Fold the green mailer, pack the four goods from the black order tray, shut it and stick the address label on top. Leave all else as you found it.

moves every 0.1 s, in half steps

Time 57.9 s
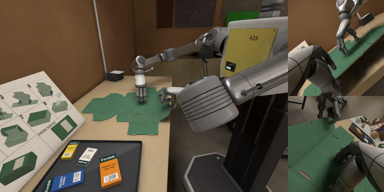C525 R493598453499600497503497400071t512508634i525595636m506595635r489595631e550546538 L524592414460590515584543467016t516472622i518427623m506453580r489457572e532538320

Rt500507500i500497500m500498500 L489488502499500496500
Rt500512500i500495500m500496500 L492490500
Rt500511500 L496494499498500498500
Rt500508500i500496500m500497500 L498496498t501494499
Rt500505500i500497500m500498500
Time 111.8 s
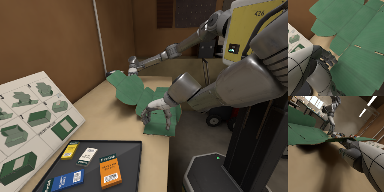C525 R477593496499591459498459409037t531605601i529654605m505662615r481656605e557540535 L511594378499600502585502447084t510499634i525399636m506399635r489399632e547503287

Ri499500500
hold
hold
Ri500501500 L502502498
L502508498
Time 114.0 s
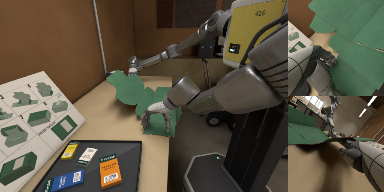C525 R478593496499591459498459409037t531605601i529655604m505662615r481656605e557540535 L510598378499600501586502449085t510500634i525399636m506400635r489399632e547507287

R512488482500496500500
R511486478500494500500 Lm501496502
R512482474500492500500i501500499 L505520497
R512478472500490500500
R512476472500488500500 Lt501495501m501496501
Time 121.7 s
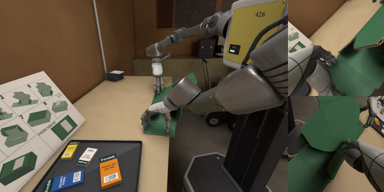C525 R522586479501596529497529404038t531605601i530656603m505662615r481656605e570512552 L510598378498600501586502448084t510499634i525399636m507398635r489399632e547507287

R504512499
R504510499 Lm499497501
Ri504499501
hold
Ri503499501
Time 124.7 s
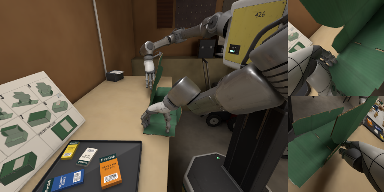C525 R508584489501598521501521402035t531605601i529651609m505662615r481656605e570512552 L510598378499600501586502448084t510499634i525399636m506398635r489399632e547507287

R482516535493502503500i500504495m500499500
R485518538494502501500i500504495m500503495
R487516538494502501500i500502497
R492518537494504501500
R500520537496506501500
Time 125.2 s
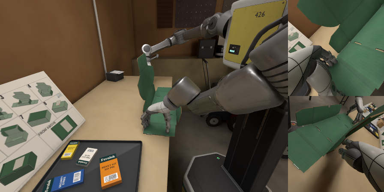C525 R505589499501599514498514401037t531605601i529655604m505662615r481656605e574515553 L510598378499600501586502448085t510499634i525399636m507399635r489399632e547507287

R504520536496508501500
R507518532496508501500
R507514524
R504508517498504500500
R502504509m500499500
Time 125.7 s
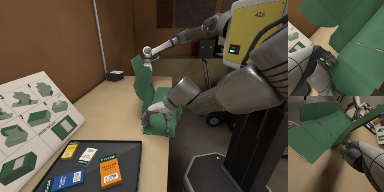C525 R506593506501599511493511401037t531605601i529655604m505662615r481656605e579516554 L510598378499600501586502448085t510499634i525399636m507398635r489399632e547507287

R502502502m500504495
Lt501491501
hold
hold
Rm500499500
hold
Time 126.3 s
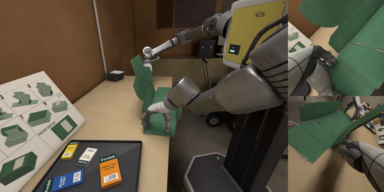C525 R506593506502599511492511401037t531605601i529655604m505663614r481656605e579516554 L510598378499600501586502448085t510499634i525399636m507399635r489399632e547507287

R500498498m500504495
hold
hold
Ri500499502m500505494r501499502
Ri499496506m501498503r504487512 Lm499500501
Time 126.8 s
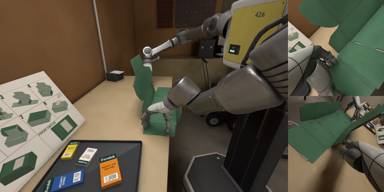C525 R506593506502599511493511401037t531605601i529655604m505663614r481656605e579516554 L510598378499600501586502448085t510499634i525399636m507399635r489399632e547507287

Rm502488512r506487512
Rm502486513r505487511
Ri500499500m502485512r503485510
Ri500501499m502485511r500485509
Ri501502497m502484509r498484508
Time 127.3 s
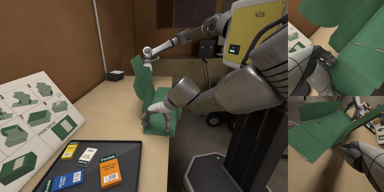C525 R506593506502599511493511401025t531605601i528650611m507643631r487635623e579516554 L510598378499600501586502448085t510499634i525399636m506399635r489399632e547507287

Rm499483508r495484507
Rm497483507r495483506
Ri500504496m497482506r497483505
Rm499482505r500483503 Lm500500502
Ri500503497m500482503r501483502
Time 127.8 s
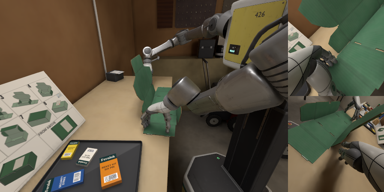C525 R506593506502599511492511401011t531605601i528652609m506612644r482605634e579516554 L510598378499600501586502448085t510499634i525399636m506399635r489399632e547507287

Rm500482502r502483501
Ri500499501m500482501r502483500 L503518497t501493501i500501500m500501501r500501500
R500500498m500482500r502484499 L503506497t501494500i500504500m500505500r500504500
R502502498i500499501m500482499r502484498 L503492497t501495500
R505504497500502502500i500499501m500482497r502484497 L504476499500504500500t501496500i500504500m500504500r500504500
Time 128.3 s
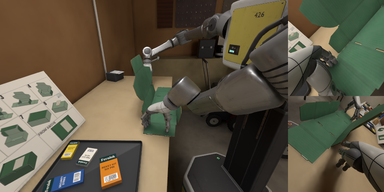C525 R506593506502599511492511401000t531605601i528652609m506582646r485577634e579516555 L510598378499600501586502449077t511495634i525402636m506402636r489402632e547507287

R505502497i500499501m500482496r502485496 L507464506500510500500t501496500i500504500m500504500r500504500
R506502499500502500500m500483495r502485495 L511472517502520500500i500504500m500504500r500504500e490466508
R506506499498502500500m500483494r501485494 L511488523502530500500t500494500m500502499
R504508499m500484493r501486493 L511496525500536500500t501478498i499511499m500506499
R504506499500502502500m500484492r501487492 L513496523500536500500t500499500i500499500m500501500
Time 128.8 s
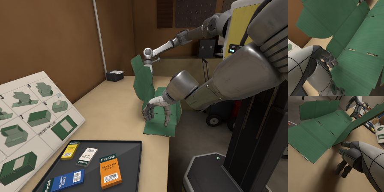C525 R507595506502600509491509401000t531605601i528651610m506553637r487552625e580516555 L512592382499600502573502431060t513484634i524409635m506408635r489406632e545499289

R507504497500504500500m500487492r502487491 L513494523500534500500t499506500i500498500
R507504497m500491493r502488490 L515494526502534500500
R506504499m500495495r501489490 L515496532502536500500t499505500
R506506499500502502500m500497495r501490490 L514498536500536500500
R504506499m500497496r501494491 L514498538500536500500
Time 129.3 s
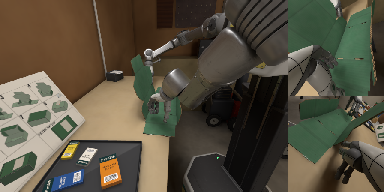C525 R508597506502600509488509401000t531605601i528651610m505538626r490532609e582517555 L515592391499600502546502411067t512491634i524408636m506408635r489406632e540493295

R504506499498502500500m500498496r500497493 L514498540500536500500
R506506499498502500500m500498495r500499495 L514498540500534500500
R506504499r500499495 L514498540500534500500
R505504497500502502500m500498495r500499495 L511498541500536500500
R505506497m500498495r500500495 L513498542500536500500
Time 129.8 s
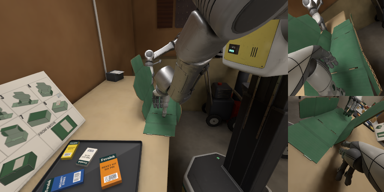C525 R509599506501600508487508401000t531605601i528651610m506535619r490529599e583518555 L518592402499600502513502401067t512491634i524408636m506408635r489407632e532486310

R506506499500502500500m500498495r500500495 L513500542500532498500
R506504501500504500500m500499495r500500495 L513502544500528498500
R506502499m500499495r500500495 L513508544502520500500
R505502497m500499495r500501495 L513514544502512500500
R505502497498500500500m500499495r500501496 L513514536500506500500
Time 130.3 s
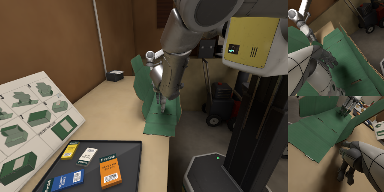C525 R509600506502600508485508402000t531605601i528651610m506533611r490529591e584518555 L520593414501600503491503400067t512491634i524408635m506408635r489407632e527485326

Rm500499495r500501496 L509508525
Rm500500495r500501495 L506504512500502500500
Rm500500495
Rm500500495r500502496
Rm500500495r500502496
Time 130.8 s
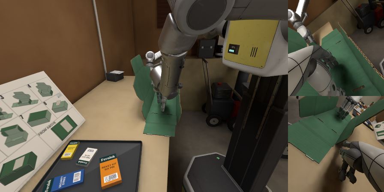C525 R510601506502600507485507401000t531605601i528651610m506532601r490531583e584519555 L521595419501600502488502401067t512491634i524408635m506408635r489407632e526486330

Rm500500495r500502496
Rm500501495r499502496
Rm500501495r499502497
R504496499m500501495
Rm500501495r500500499
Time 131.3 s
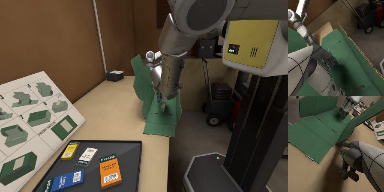C525 R510601506502600507485507401000t531605601i528651610m506533593r489534577e584519555 L521595419501600502488502401067t512491634i524408635m506408635r489407632e526486330

R502498498m500501495
Rm500502496
Rm500502496
Rm500502496 L502500498
Rm500502496 L502506498
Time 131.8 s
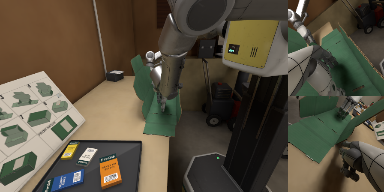C525 R510601506502600507485507401000t531605601i528651610m506536584r489534577e584519555 L521595419501600502488502401067t512491634i524408635m506408635r489407632e526486330

L502512498
L502512498
L502512498
L502512498
L502514498
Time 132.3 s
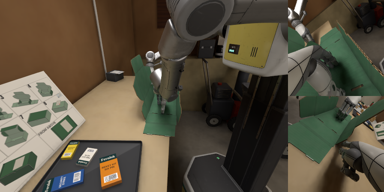C525 R510601506502600507485507401000t531605601i528651610m506537582r489534577e584519555 L521598419501600502488502401068t512491634i524408635m506408635r489407632e526489330

L503516497
hold
Lt500498500
hold
Li501500500m500499501
Lt500498501
hold
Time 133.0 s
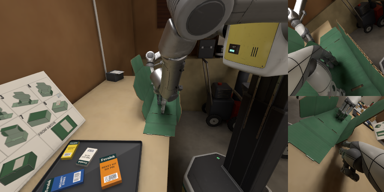C525 R510601506502600507485507401000t531605601i528651610m506537582r489534577e584519555 L521598419500600501488501401068t512492634i525407635m506408635r489407632e526489331

hold
Lt500498501
L501516496502500500500
L501516496500500500500i499500500
Lt500498500
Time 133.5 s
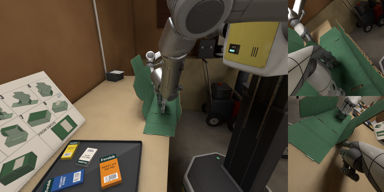C525 R510601506502600507485507401000t531605601i528651610m506537582r489534577e584519555 L522598419500600500488500401068t512491634i525407635m506408635r489407632e526488332

L501516496500498500500
Lt500497500
hold
Lm500498501
Li499501500
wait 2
R507496497
R511494496 Lt501497500
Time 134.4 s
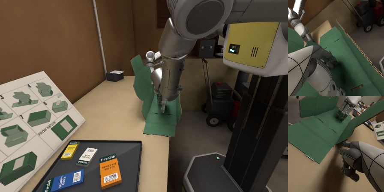C525 R510601506502600507485507401000t531605601i528651610m506537582r489534577e584519555 L522598419500600500488500401068t512491634i525407635m506408635r489407632e526488331

R515492495500502500500 Lm501498502
R520492494
R522494495500504500500 Lt501496500
R522496495
R524496495500504500500i501501498
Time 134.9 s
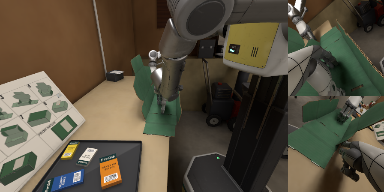C525 R515599505502600507482507402000t531605601i528651610m506537582r489534577e588515557 L521598419499600501489501401068t512491634i524407635m507407635r489407632e526489331

R526494494500506500500i502502497 Lm500498502
R526496492500506500500
R525496489500506500500i502502498
R523496487500506500500i502500501 Lt501495500i500500501m500497502
R521496486500506500500i502498503
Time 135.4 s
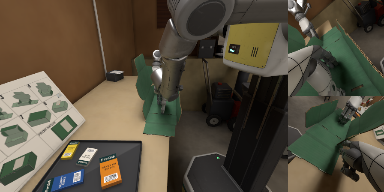C525 R522598503502600507476508403000t531605601i528652608m506537582r489534577e592510558 L521598419499600501489501401068t512492634i524408636m507408635r489407632e526489331

R521496486500506500500i502496504e516498502 Lm499497502
R521496486500506502500i502496504
R520498486498506502500i502500500 L502516498
R520498484500506500500i502503497 Li501500499m499497501
R517496481500506500500i501505494
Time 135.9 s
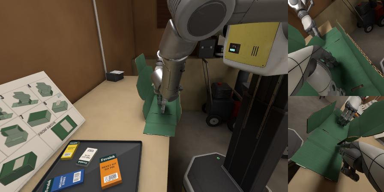C525 R527598499502600507469507405000t531605601i529649612m506537582r489534577e595507559 L521598419500600502489502401067t512491634i524408636m507408636r489407632e526489330

R517498481500506500500
R517498481500506500500i499505494
R515496479498506500500
R511496478498506500500i499501498
R512498476500506500500i500499502 L501516496
